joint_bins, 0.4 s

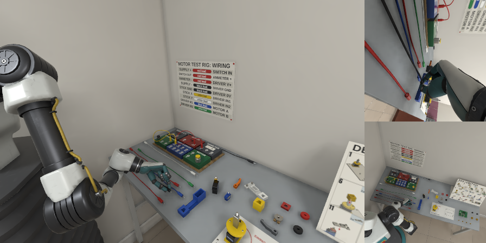R joints -33 17 102 -44 -90 53, 105 -471 40, -61 -47 -64, 58 -81 4, 0, tips 15 36 124, 16 57 126, 6 44 68, -9 40 60, -21 39 55. Torso joints 452. Base. Camera -459 -511 580, 91 -7 -41, -11 -99 -7

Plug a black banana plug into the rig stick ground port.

120 134 170 91 102 116 0 128 129 128 127 130 128 128 129 127 127 129 128 128 129 127 128 128 128 128
